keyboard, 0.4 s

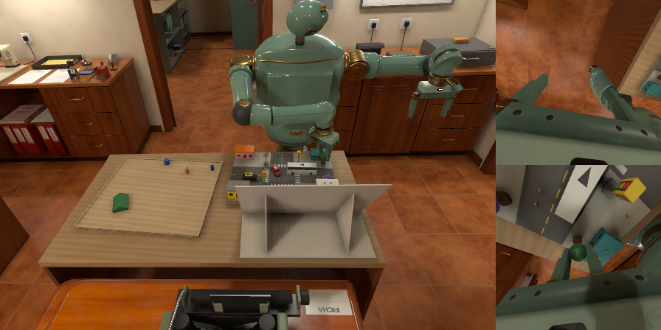R 283 739 1022, 14 98 11, -64 1 76, 28. L 649 569 1026, 0 100 0, -100 0 2, 110. Base. Camera 812, -3 61 79, 100 4 0

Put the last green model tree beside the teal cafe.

R> d1 s1 x9
